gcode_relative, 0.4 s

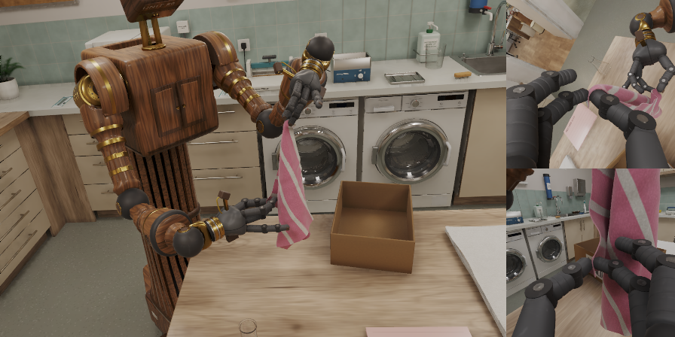R 618 -52 215, 12 99 5, 99 -12 5, 0, tips 0 -7 143, 23 36 147, 0 10 146, -23 104 128. L 674 5 446, 28 -79 -54, -75 17 -64, 0, tips 0 8 144, 23 -25 147, 0 -9 145, -23 -103 128. Camera 1355 -665 827, -69 55 -47, 65 75 -9

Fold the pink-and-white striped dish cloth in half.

T1 G91 G1 X-37.2 Y-65.1 Z28.7 A-14.7 B-5.4 C-6.2 S0.0
T2 G91 G1 X-35.3 Y4.4 Z-22.5 A0.1 B0.4 C-0.4 S0.0
